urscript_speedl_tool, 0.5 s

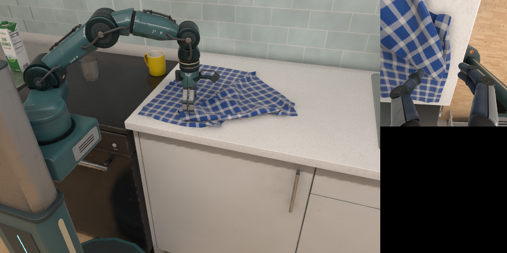R -20 565 907, 0 100 -2, -19 -2 -98, 60, tips 0 -42 122, 10 33 123, -10 33 123. Camera 699, -2 58 81, 100 4 0

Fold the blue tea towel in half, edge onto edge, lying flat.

speedl(in_tool([-0.029, -0.014, 0.002, 0.00, -0.01, -0.32]), a=5)
rq_move(169)
set_thumb([0.000, 0.021, -0.002])
set_index([0.000, -0.012, -0.002])
set_middle([0.000, -0.012, -0.002])
